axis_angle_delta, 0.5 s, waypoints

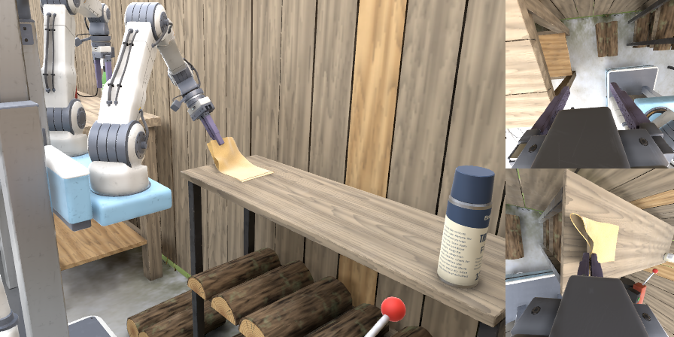R 677 -16 76, 20 -54 -82, 0 -83 55, 3. L 520 460 209, 0 0 -100, 0 -100 0, 80. Camera -115 -1121 421, 61 73 -30, 77 -64 1

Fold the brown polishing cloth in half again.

right position: -0.2 -3.9 1.9; rotation: 1.00 0.03 0.00 22.5; gripper: 0.0
left position: 0.0 0.0 0.0; rotation: 0.78 -0.62 0.10 0.1
